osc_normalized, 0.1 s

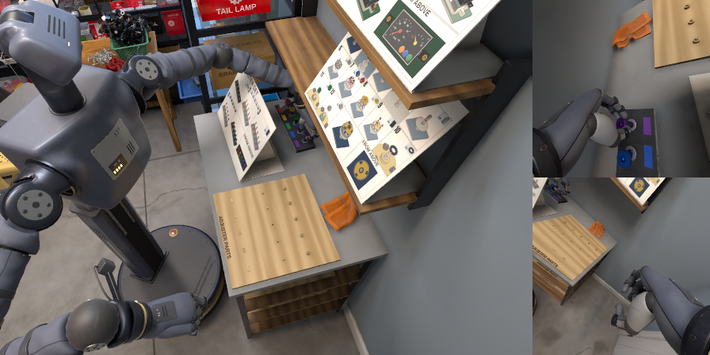R 441 -301 352, 0 1 -100, 76 65 0, 11, tips 17 28 107, 17 66 108, 6 43 74, -10 40 66, -21 39 60. L 516 558 65, -13 6 -99, -91 40 14, 16, tips 17 -32 124, 23 -60 124, 6 -66 125, -11 -43 56, -22 -42 51. Base. Camera 661 -401 1082, -19 55 -81, 95 31 -1

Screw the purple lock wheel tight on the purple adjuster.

[0.000, 0.000, 0.000, 0.000, 0.000, 0.000, 0.76, 0.000, 0.000, 0.000, 0.000, 0.000, 0.000, 0.000, 0.000, 0.000, 0.000, 0.000, 0.000, 0.000, 0.000, 0.000, 0.001, -0.004, -0.005, 0.000, -0.003, -0.197, 1.00, -0.004, -0.006, 0.000, 0.000, 0.000, 0.000, 0.000, 0.000, 0.000, 0.000, 0.000, 0.000, 0.000, 0.000, 0.000, 0.000, 0.000, 0.000]
